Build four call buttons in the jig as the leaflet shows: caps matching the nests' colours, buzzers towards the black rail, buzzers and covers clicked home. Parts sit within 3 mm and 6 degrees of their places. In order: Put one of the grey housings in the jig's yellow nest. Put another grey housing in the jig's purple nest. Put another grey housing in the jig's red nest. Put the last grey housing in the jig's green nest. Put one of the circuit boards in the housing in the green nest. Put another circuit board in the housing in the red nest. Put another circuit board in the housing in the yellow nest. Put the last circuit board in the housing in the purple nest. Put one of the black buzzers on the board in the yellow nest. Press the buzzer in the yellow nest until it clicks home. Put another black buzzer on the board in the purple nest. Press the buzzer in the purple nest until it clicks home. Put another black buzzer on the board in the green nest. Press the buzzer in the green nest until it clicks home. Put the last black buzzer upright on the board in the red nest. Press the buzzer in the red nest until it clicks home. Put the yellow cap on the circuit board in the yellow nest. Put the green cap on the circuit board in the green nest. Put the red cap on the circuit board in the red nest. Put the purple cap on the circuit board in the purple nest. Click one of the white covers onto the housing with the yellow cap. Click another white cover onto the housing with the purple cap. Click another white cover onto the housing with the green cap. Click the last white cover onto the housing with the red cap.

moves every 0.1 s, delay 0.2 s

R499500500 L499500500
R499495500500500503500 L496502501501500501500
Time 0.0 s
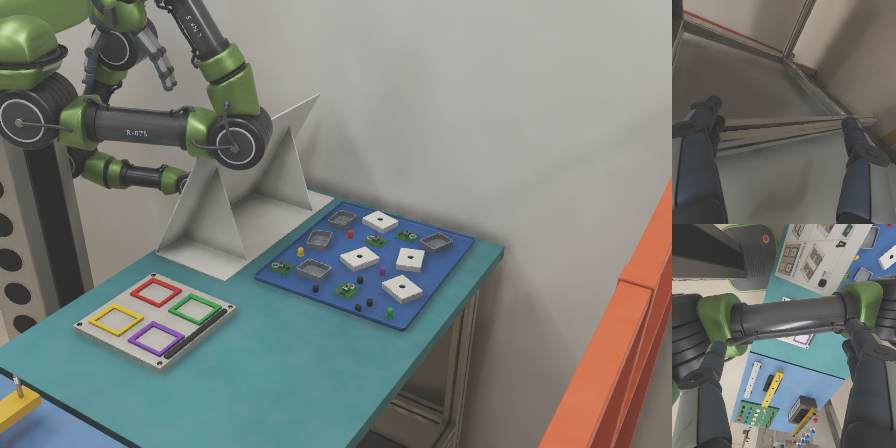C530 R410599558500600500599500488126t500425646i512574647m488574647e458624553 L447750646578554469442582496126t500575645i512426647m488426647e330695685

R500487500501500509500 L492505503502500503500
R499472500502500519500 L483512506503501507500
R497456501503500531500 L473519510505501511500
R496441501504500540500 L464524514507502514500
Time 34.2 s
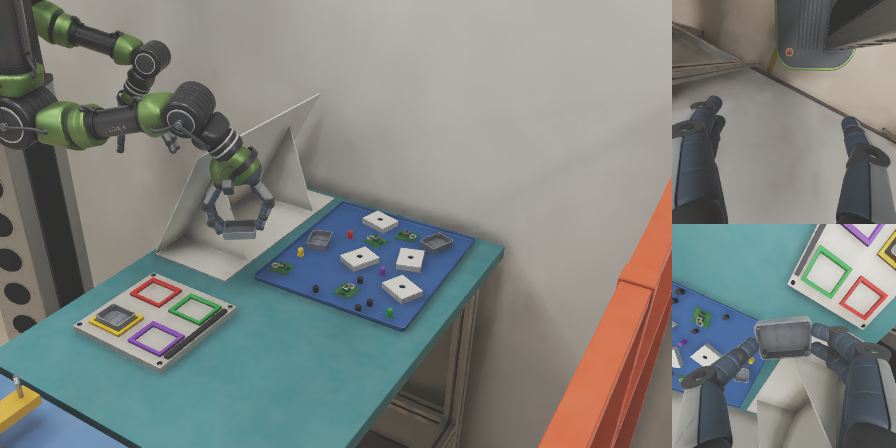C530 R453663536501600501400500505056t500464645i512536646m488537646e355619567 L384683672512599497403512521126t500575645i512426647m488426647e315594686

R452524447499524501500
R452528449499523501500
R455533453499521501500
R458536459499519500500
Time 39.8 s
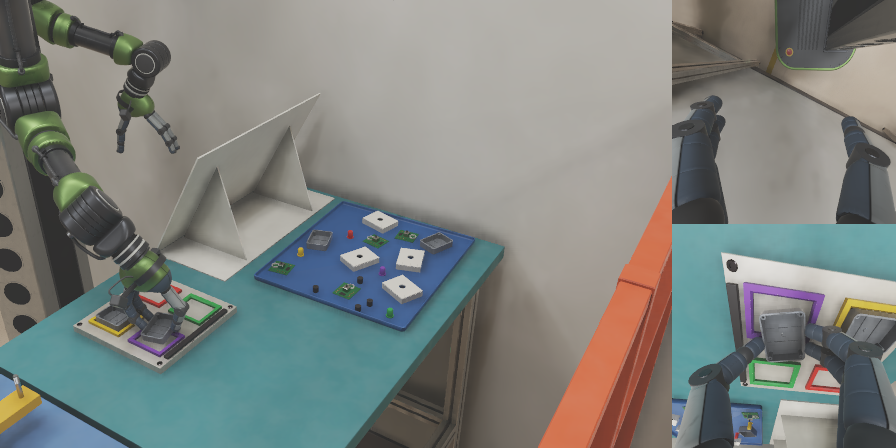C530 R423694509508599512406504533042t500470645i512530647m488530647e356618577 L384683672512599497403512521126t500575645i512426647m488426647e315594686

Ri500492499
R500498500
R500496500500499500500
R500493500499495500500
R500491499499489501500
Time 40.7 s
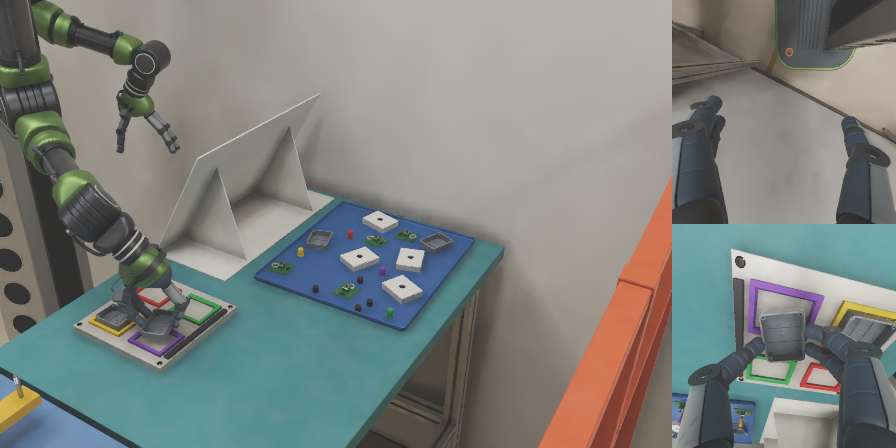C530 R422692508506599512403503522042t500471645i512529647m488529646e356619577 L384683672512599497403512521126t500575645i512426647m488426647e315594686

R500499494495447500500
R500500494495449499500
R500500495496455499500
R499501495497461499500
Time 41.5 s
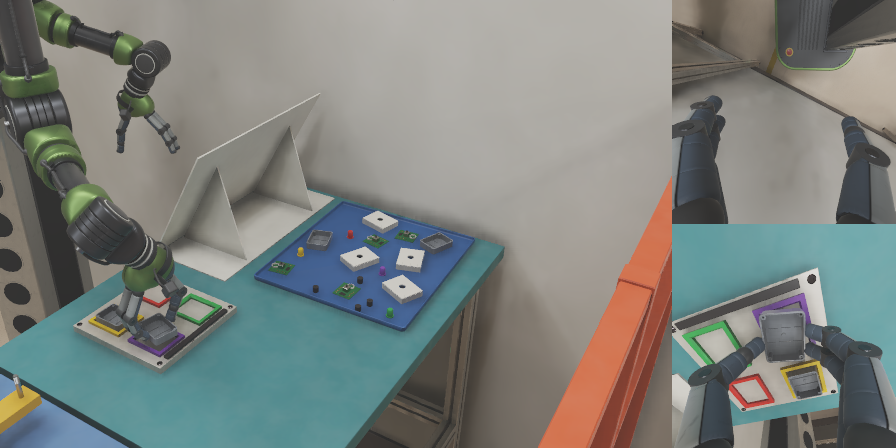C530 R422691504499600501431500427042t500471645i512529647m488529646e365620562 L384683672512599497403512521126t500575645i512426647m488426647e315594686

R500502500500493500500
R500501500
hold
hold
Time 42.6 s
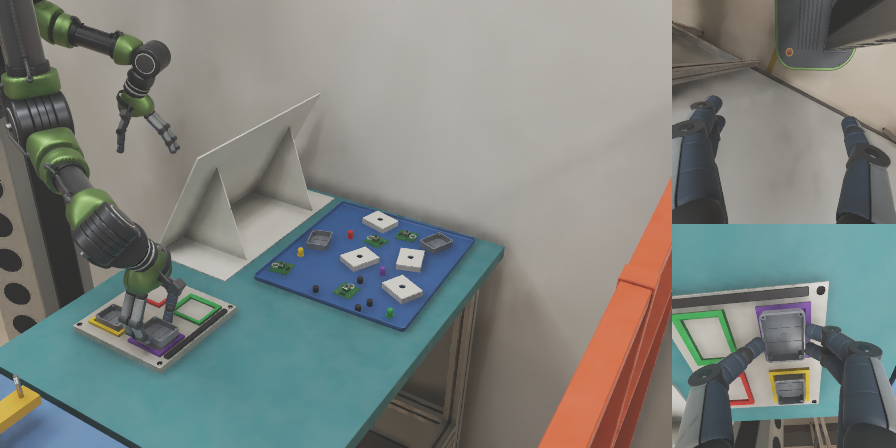C530 R422692504500600500446500416042t500471645i512529647m488529646e367620560 L384683672512599497403512521126t500575645i512426647m488426647e315594686

R499507501
R499507500
hold
hold
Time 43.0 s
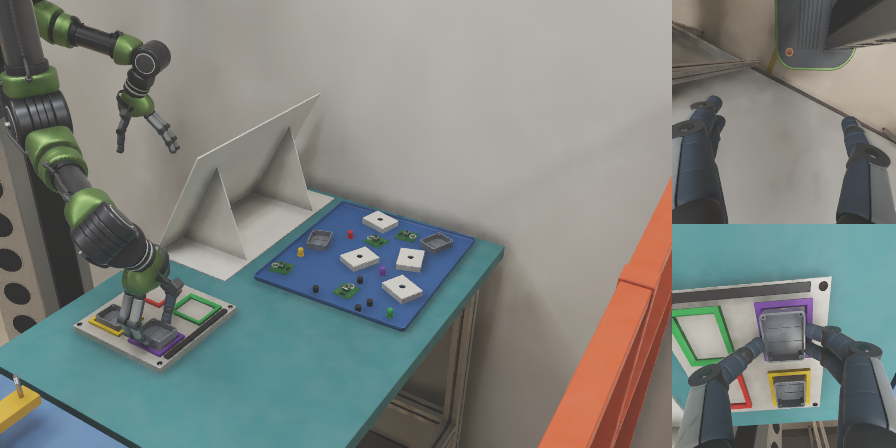C530 R421694505501600498447498415042t500471645i512530647m488529646e366620562 L384683672512599497403512521126t500575645i512426647m488426647e315594686

hold
hold
Rt500504499i500496499m500496499
Rt500499500i500499500m500499500
Rt500498500i500501500m500501500
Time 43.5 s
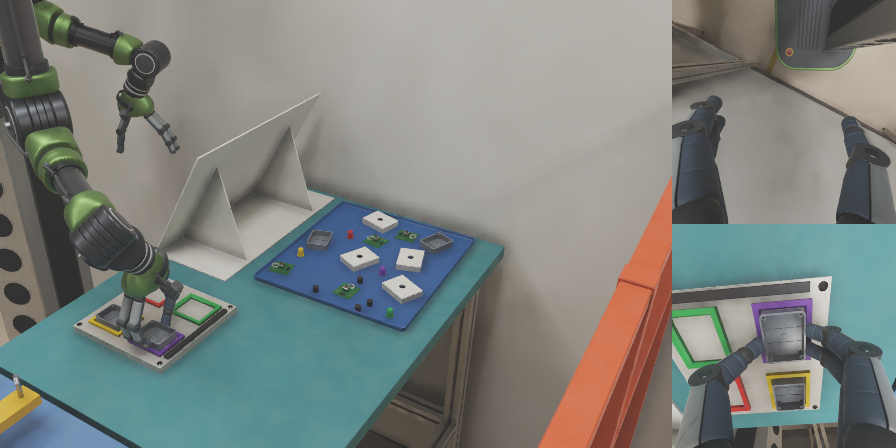C530 R421695504501600498447499415041t500471645i512530647m488529646e366620562 L384683672512599497403512521126t500575645i512426647m488426647e315594686

Rt500497500i500503500m500503500
Rt500496500i500504500m500504500
R500500501i500504500m500504500
Ri500504500m500504500
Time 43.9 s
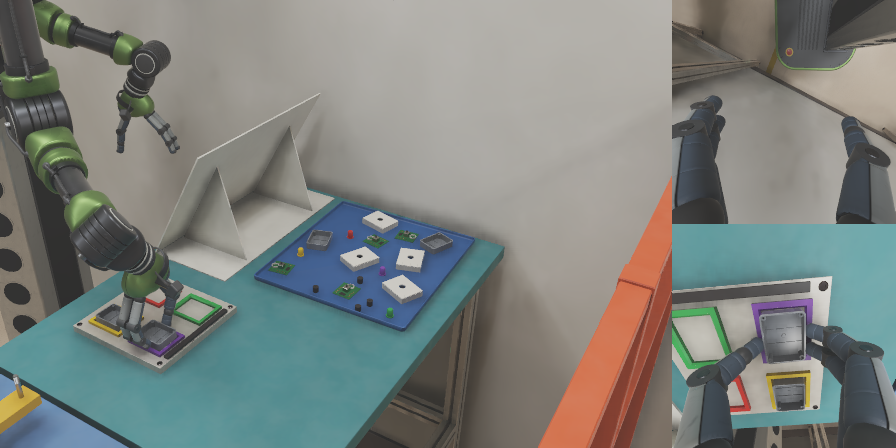C530 R421695505501600498447498415045t500469645i512531647m488531646e366620562 L384683672512599497403512521126t500575645i512426647m488426647e315594686

Ri500504500
R500499500t500499500m500501500
R500497500t500499500i500500501
R501491500i500499500
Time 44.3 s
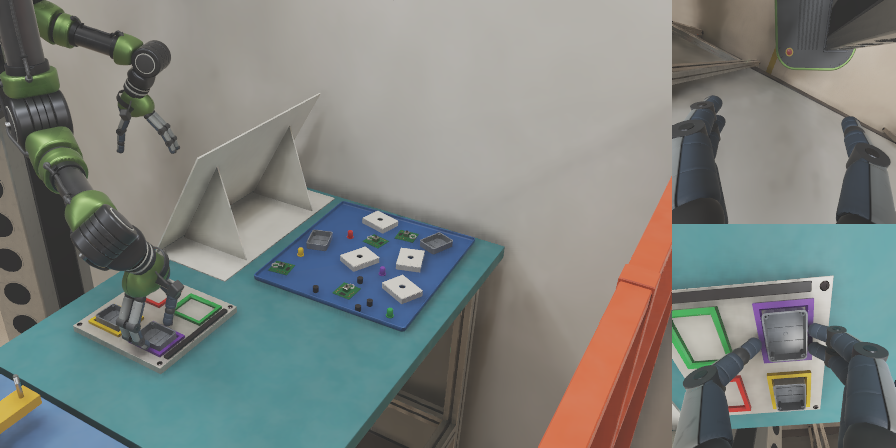C530 R421695505501600498447498415052t500466645i512535647m488535646e366620562 L384683672512599497403512521126t500575645i512426647m488426647e315594686

R503482501t500499501
R513473505500497500500
R529467509500492500500
R547467514500486500500
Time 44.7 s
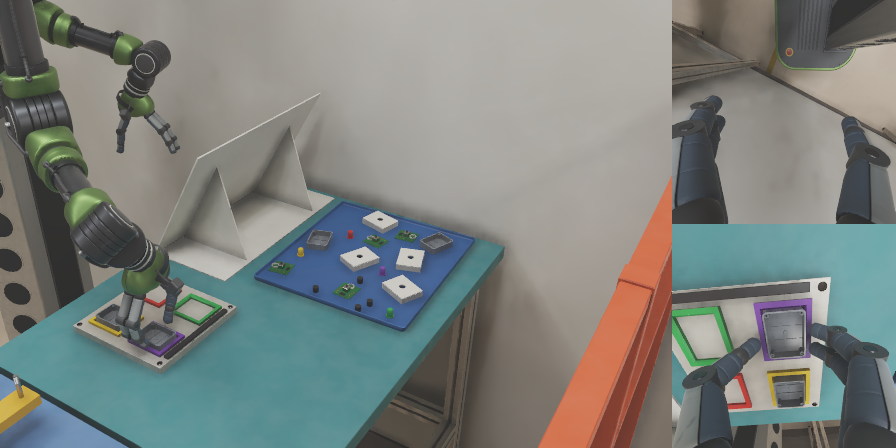C530 R421693505501600498447498415053t500465645i512535647m488535646e366620562 L384683672512599497403512521126t500575645i512426647m488426647e315594686

R562471516500481500500
R570477518501477500500
R574482517501475501500
R574486517501473500500
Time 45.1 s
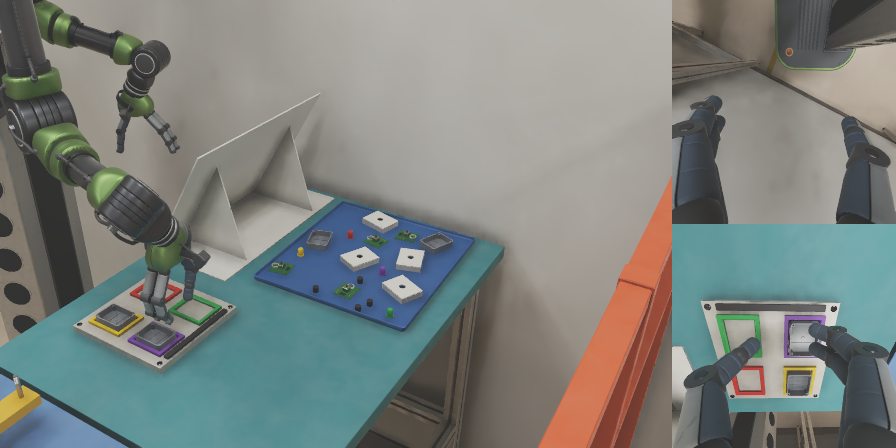C530 R434682508501600497458498409053t500465646i512535647m488535646e369620558 L383683672512599497403512521126t500575645i512426647m488426647e315594686

R574489516501471500500
R573491517501469500500
R571493516501468500500
R565495517501466500500
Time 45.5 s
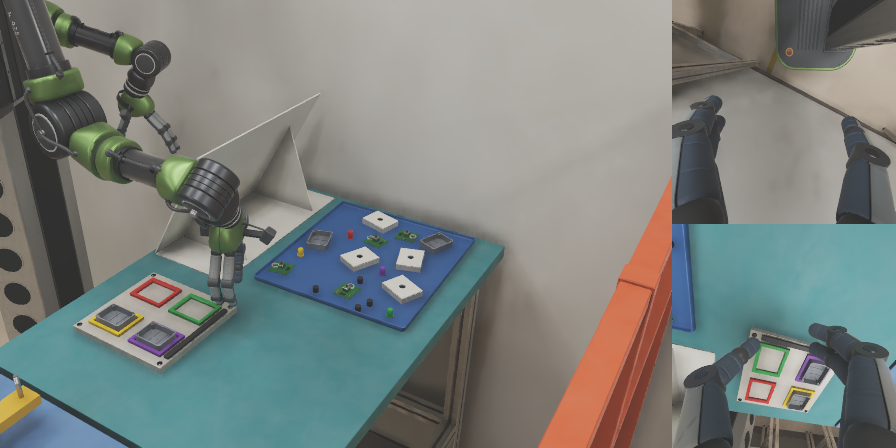C530 R458678513500600498487498401053t500465646i512535647m488535646e386616548 L384683672512599497403512521126t500575645i512426647m488426647e315594686

R558498517501464500500
R546501518501464500500
R532504518500465500500
R517508517500469500500
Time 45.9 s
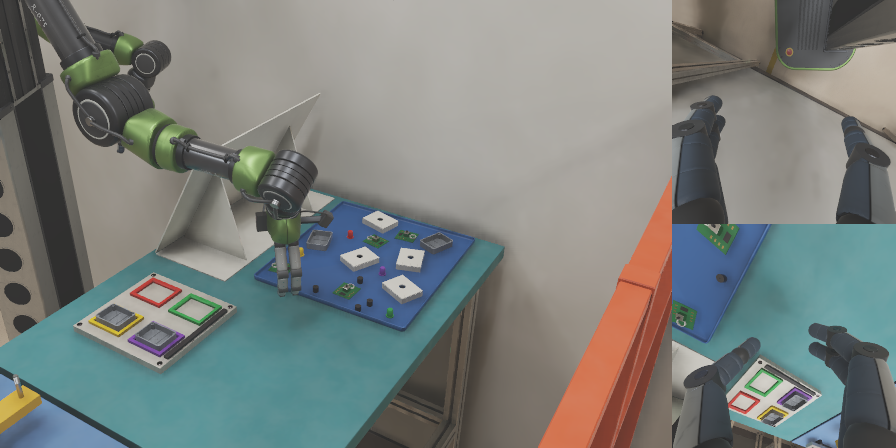C530 R483676519500600499531499405053t500465646i512535647m488535646e415602539 L384683672512599497403512521126t500575645i512426647m488426647e315594686

R506511514500474500500
R499512511500481500500
R497512507500488500500
R497509504500494500500
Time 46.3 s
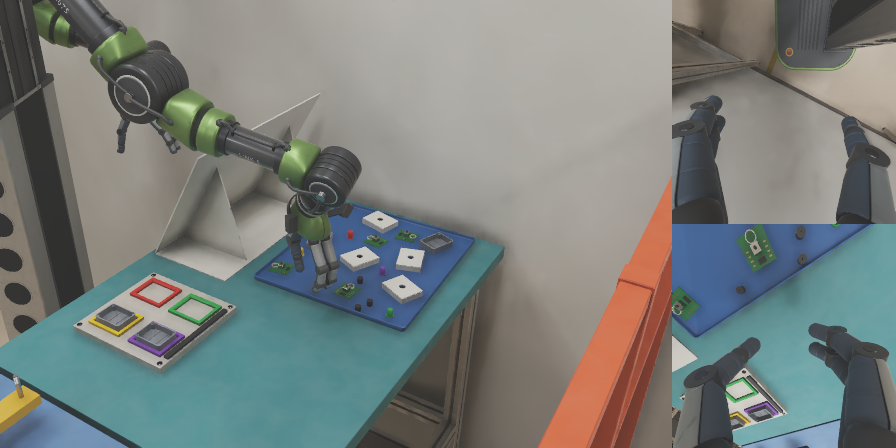C530 R490679523500600500559499419053t500465646i512535647m488535646e424595540 L384683672512599497403512521126t500575645i512426647m488426647e315594686

hold
hold
R499500501
hold
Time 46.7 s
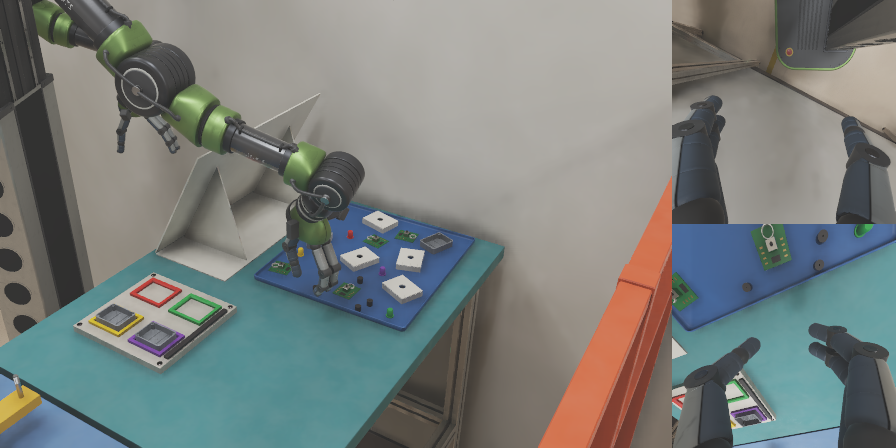C530 R489682525500600500567500426053t500465646i512535647m488535646e426593540 L384683672512599497403512521126t500575645i512426647m488426647e315594686

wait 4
R498499500
hold
hold
hold
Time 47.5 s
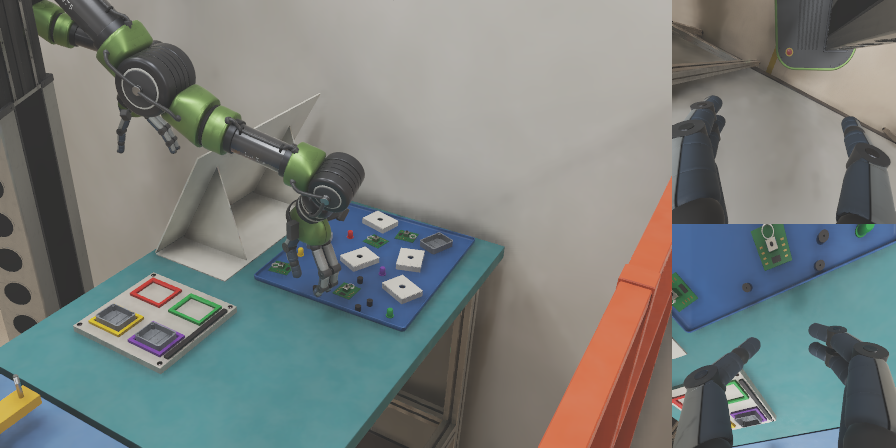C530 R489683525500600500567500426053t500465646i512535647m488535646e426593540 L384683672512599497403512521126t500575645i512426647m488426647e315594686

R499499501 B500500502
B499501510
B496502526
B494503543
B492504557
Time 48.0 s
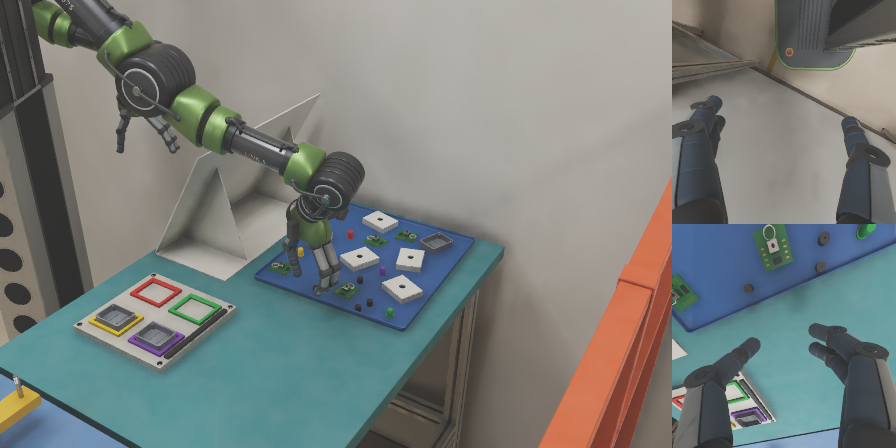C530 R490683527500600500568500427053t500465646i512535647m488535646e426594541 L383683672512599498403512520126t500575645i512426647m488426647e315594686

B491505564
B490506566
B491505561
B493504551
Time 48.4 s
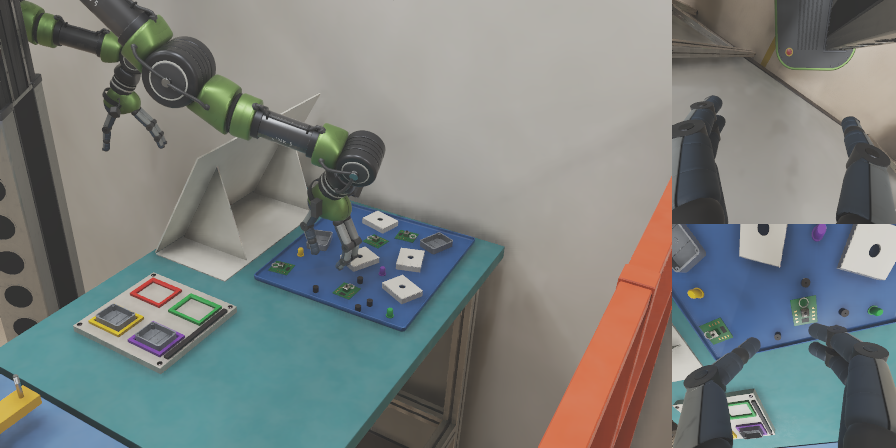C530 R499683550500600500578500438053t500465646i512535647m488535646e434594555 L372683678512599499401512505126t500575645i512426647m488426647e302594681

B495502535
R500500498 B498501517
hold
hold
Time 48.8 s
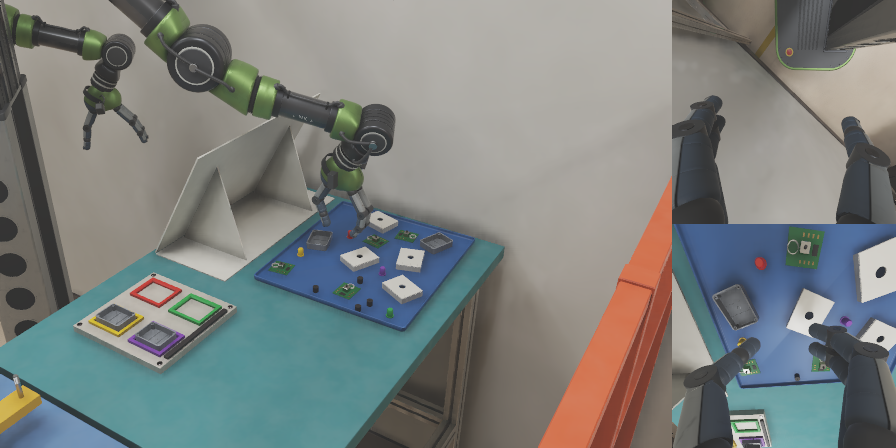C530 R505682575500600499587499450053t500465646i512535647m488535646e441594570 L360683683512599501401512491126t500575645i512426647m488426647e291594675

hold
hold
hold
hold
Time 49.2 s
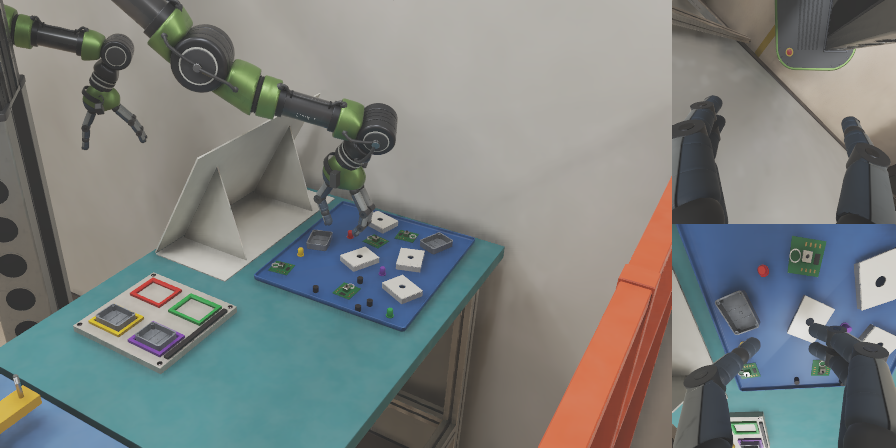C530 R506683576500600500587500451053t500465646i512535647m488535646e441594571 L360683683512599501401512490126t500575645i512426647m488426647e291594675

hold
hold
hold
R499495503500499500500
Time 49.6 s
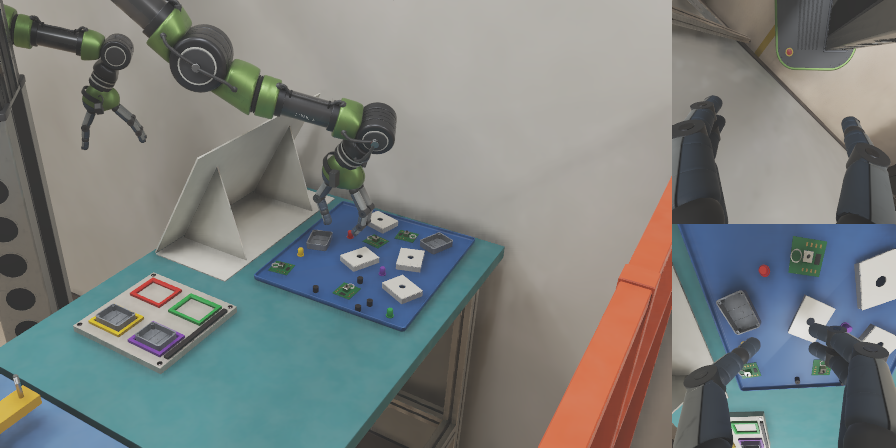C530 R505682576500600500587500450053t500465646i512535647m488535646e441594571 L360683683512599501401512490126t500575645i512426647m488426647e291594675

R499492508500496500500
R505492517500491500500
R508497525500485500500
R497506527500483500500
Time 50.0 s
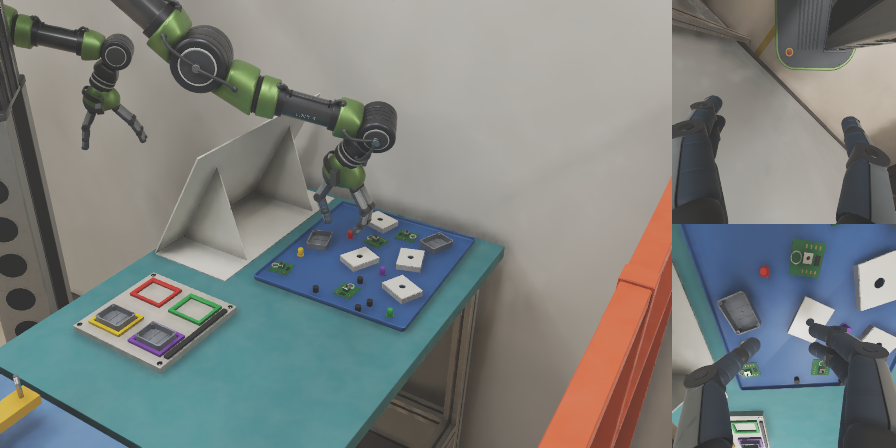C530 R506681577500600500588500452053t500465646i512535647m488535646e441594572 L360683683512599501401512490126t500575645i512426647m488426647e291594675

R480515524500484500500
R466520517500488498500
R463520512500493497500
R468518507500496499500
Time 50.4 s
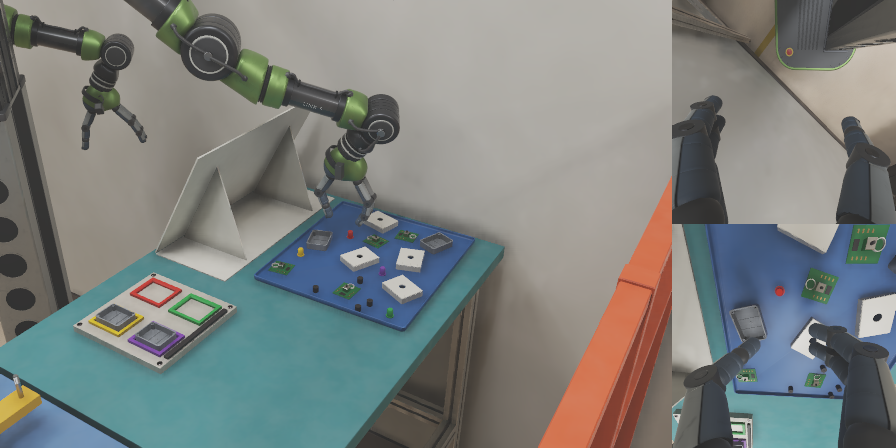C530 R505683585500600500594500467053t500465646i512535647m488535646e443591576 L360683683512599501401512490126t500575645i512426647m488426647e291594675

R477517505500497501500
R487515503500498502500
R493513502
hold
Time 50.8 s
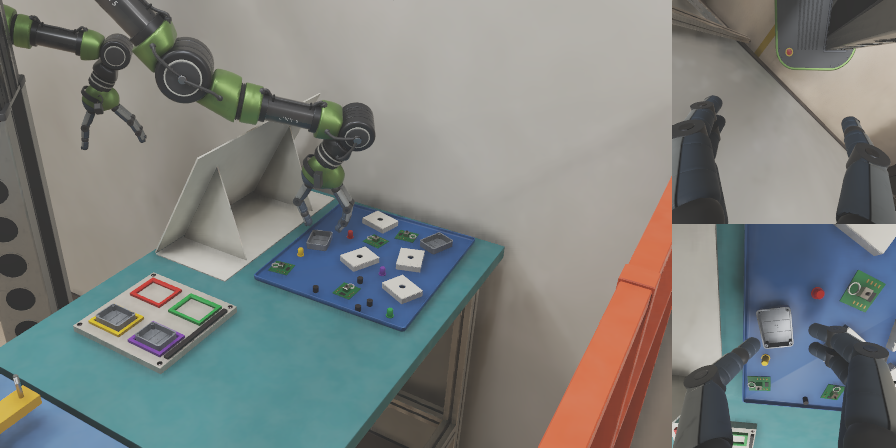C530 R495689588502600500596498474053t500465646i512535647m488535646e431602578 L360683683512599501401512490126t500575645i512426647m488426647e290594675

hold
hold
hold
hold
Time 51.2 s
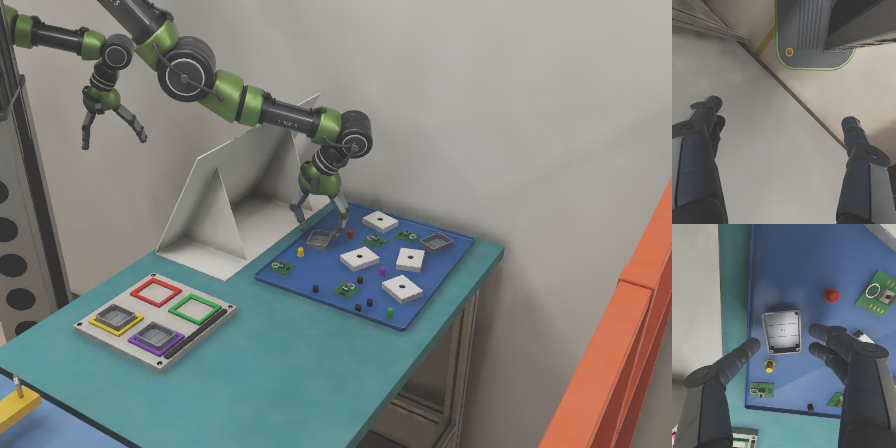C530 R494693589500600500597500475053t500465646i512535647m488535646e432601578 L360683683512599501401512490126t500575645i512426647m488426647e291594675

hold
hold
hold
hold
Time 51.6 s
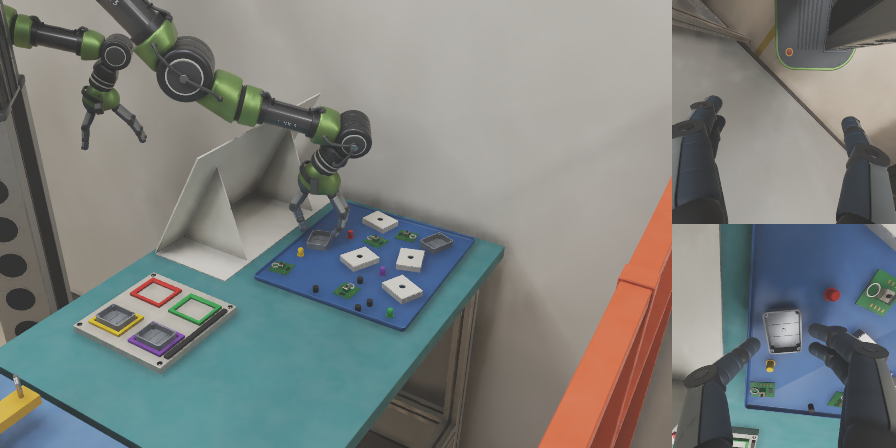C530 R493693589500600500597500475053t500465646i512535647m488535646e432601578 L360683683512599501401512490126t500575645i512426647m488426647e291594675

R499499499
hold
hold
hold
hold
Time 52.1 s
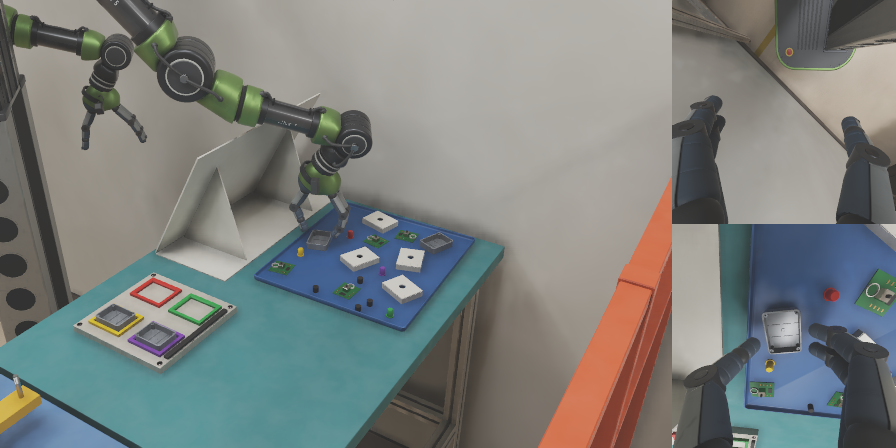C530 R493693589500600500597500475053t500465646i512535647m488535646e432601578 L360683683512599501401512490126t500575645i512426647m488426647e291594675

R499507499
R498513499
R498515499
R499511500
R499507500
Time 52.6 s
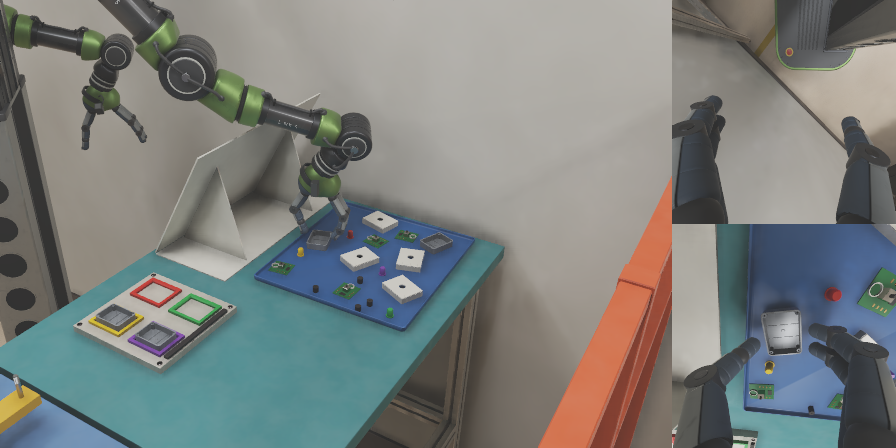C530 R493695588500600500597500475053t500465646i512535647m488535646e433600578 L360683683512599501401512490126t500575645i512426647m488426647e291594675

hold
hold
hold
hold
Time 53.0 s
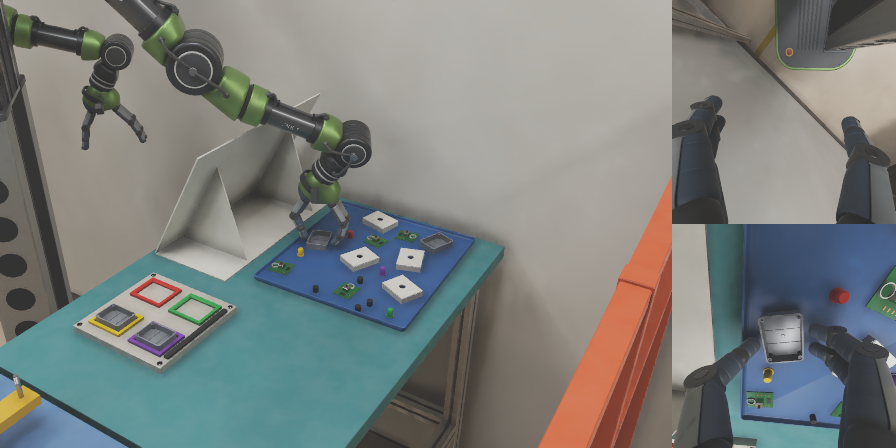C530 R493698588500600500597500475053t500465646i512535647m488535646e436598578 L360683683512599501401512490126t500575645i512426647m488426647e291594675

Rt500506500i500495500m500496501
hold
Ri500495500m500495500
Rt500504500i500495500m500495500
Rt500503499i500499500m500498500
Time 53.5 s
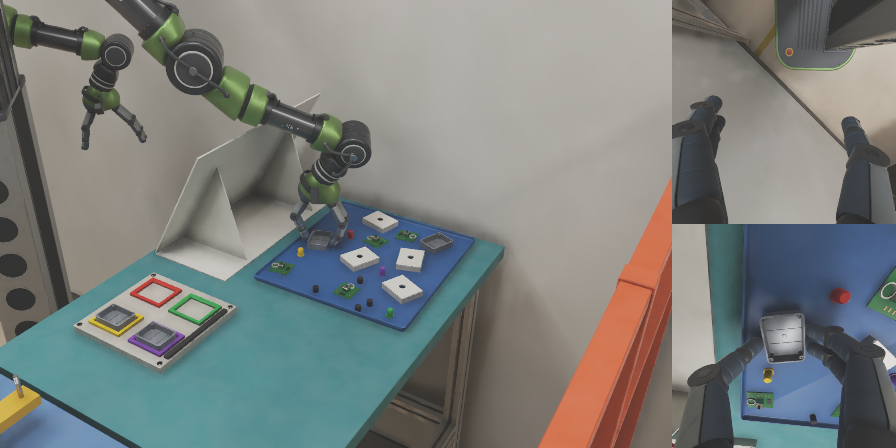C530 R493698588500600500597500475046t500469646i512531647m488532647e436598578 L360683683512599501401512490126t500575645i512426647m488426647e291594675

Rt500506498i500497499m500497499
Rt500509497i500494498m500495498
Rt500509498m500493499
Ri500492499m500492499
hold
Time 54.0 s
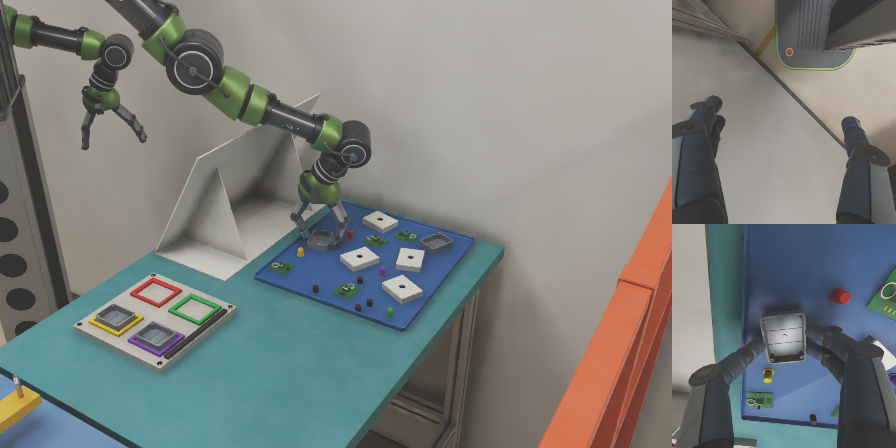C530 R493698588500600500597500475042t500471645i512531646m488531646e436598578 L360683683512599501401512490126t500575645i512426647m488426647e291594675

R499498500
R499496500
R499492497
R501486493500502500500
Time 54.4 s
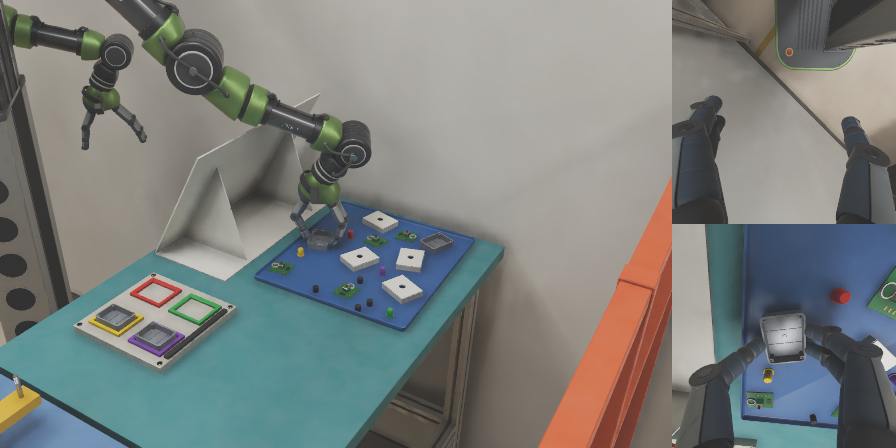C530 R493698588500600500597500475042t500471645i512530647m488530647e436598578 L360683683512599501401512490126t500575645i512426647m488426647e291594675

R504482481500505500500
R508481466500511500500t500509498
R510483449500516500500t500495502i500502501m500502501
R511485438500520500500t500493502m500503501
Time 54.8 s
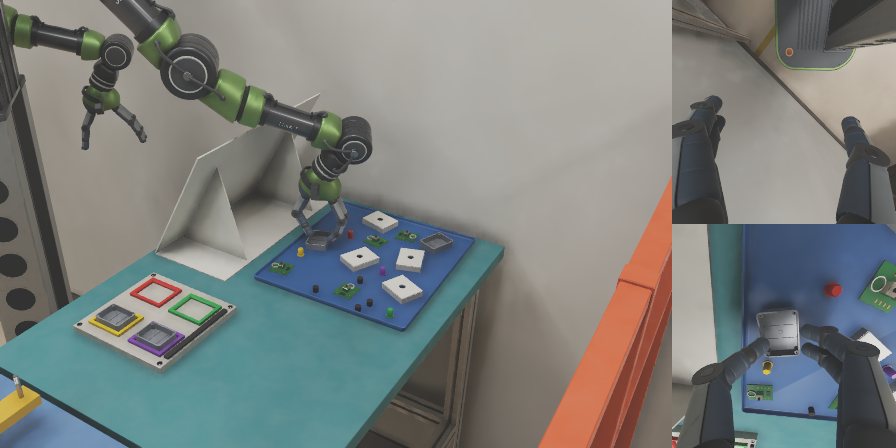C530 R494694586500600500596500473031t500477644i512525646m488525646e433600577 L360683683512599501401512490126t500575645i512426647m488426647e291594675

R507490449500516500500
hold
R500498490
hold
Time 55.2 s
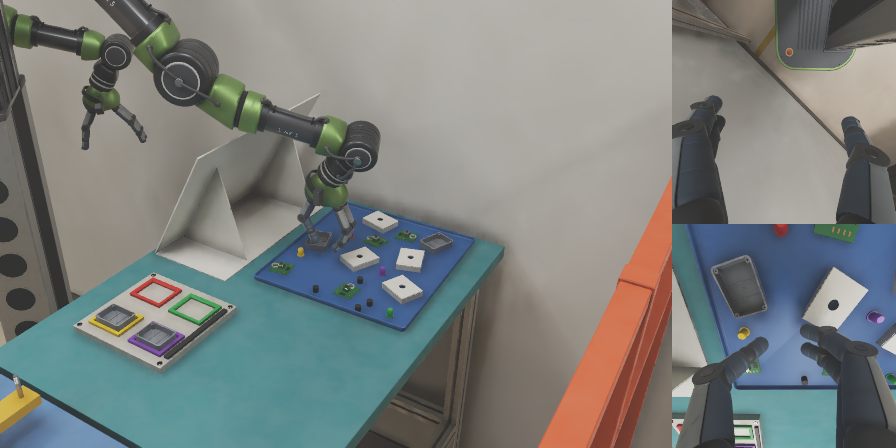C530 R497689569500600500589500455036t500473646i512526647m488526647e434600568 L360683683512599501401512490126t500575645i512426647m488426647e291594675

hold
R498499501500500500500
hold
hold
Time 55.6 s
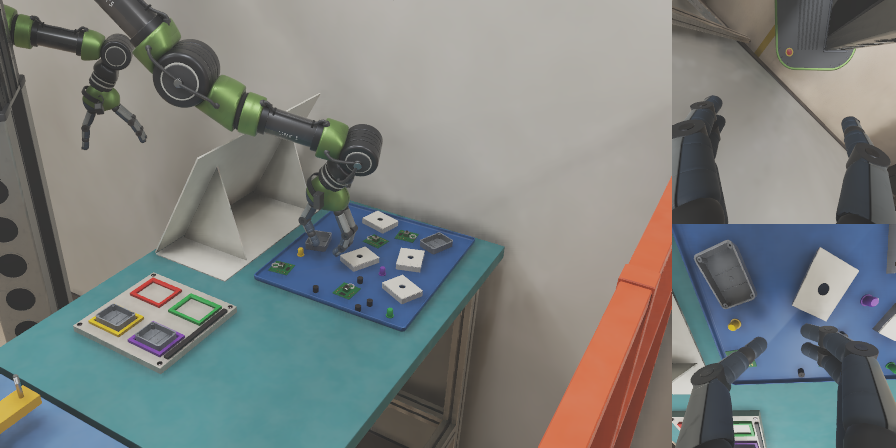C530 R497689566500600500588500452037t500472646i512526647m488526647e434599567 L360683683512599501401512490126t500575645i512426647m488426647e291594675

R500496503t500495500i500505500m500505500
R501493509500498500500t500492500i500508500m500508500
R505491520500496500500
R507492530500492500500
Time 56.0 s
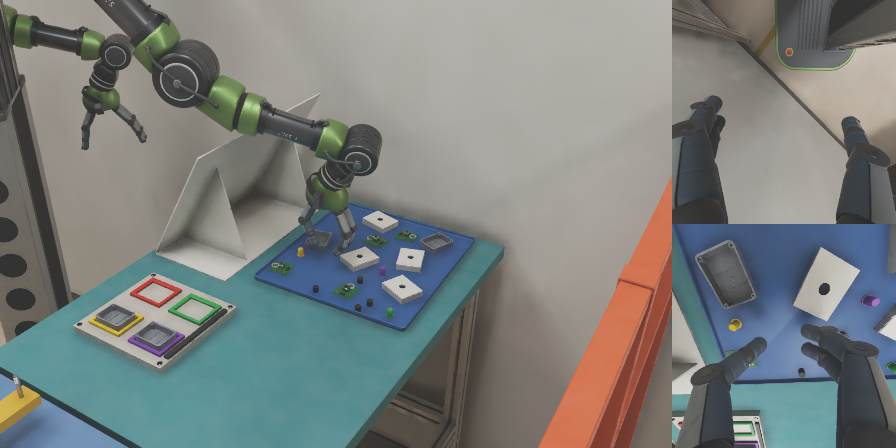C530 R497689566500600500588500452039t500471646i512527647m488527647e434600567 L360683683512599501401512490126t500575645i512426647m488426647e291594675

R504496537500488500500
R497501538500485500500
R488506535500486500500
R482510529500489499500
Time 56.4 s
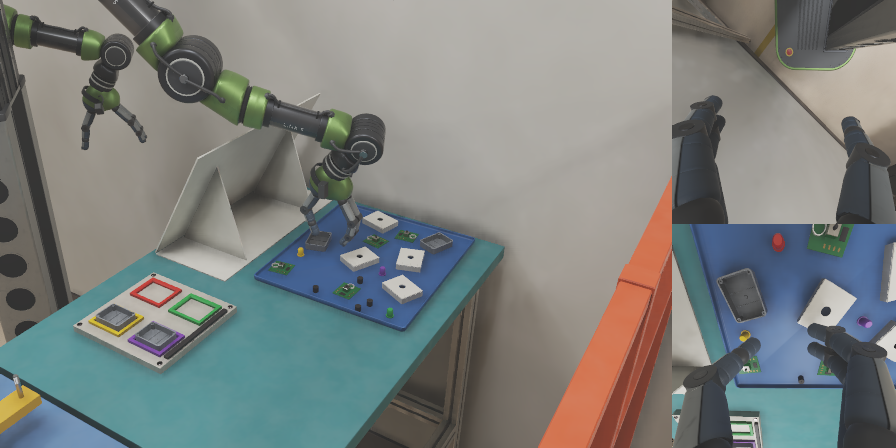C530 R499687574500600500591500459052t500465646i512534647m488534647e436598571 L360683683512599501401512490126t500575645i512426647m488426647e291594675

R481512523500493499500
R484512517500495500500
R490511511
R494509507
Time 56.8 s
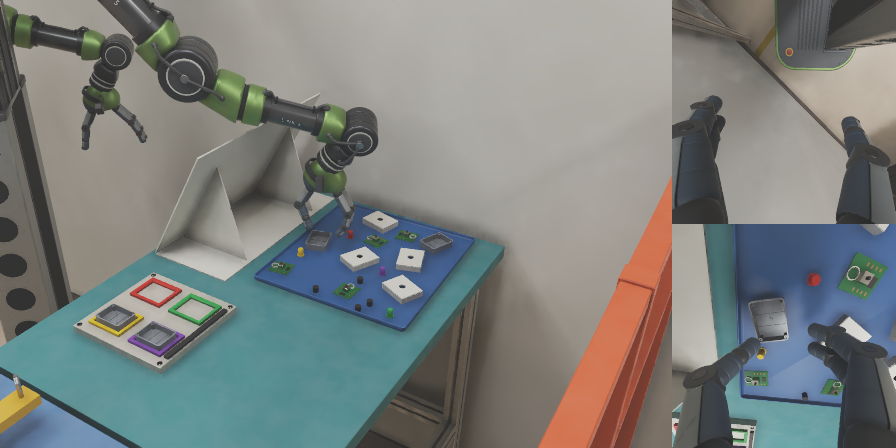C530 R495690585500600500596500472053t500465646i512534647m488534647e432601576 L360683683512599501401512490126t500575645i512426647m488426647e291594675

hold
R498502501
hold
hold
